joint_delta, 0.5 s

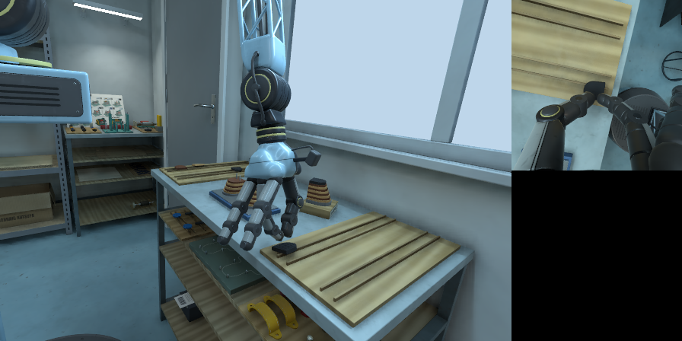R joints 7 44 -19 132 41 -2 108, 479 -264 57, 2 -28 -96, -98 -17 3, 3, tips 0 -16 175, 30 124 157, 0 10 178, -30 125 157. Torso joints 556. Base. Camera 134 -631 307, 57 78 -25, 81 -58 7

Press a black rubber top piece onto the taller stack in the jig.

R537497511479499556498542t500480500i500500500m500524500r500500500
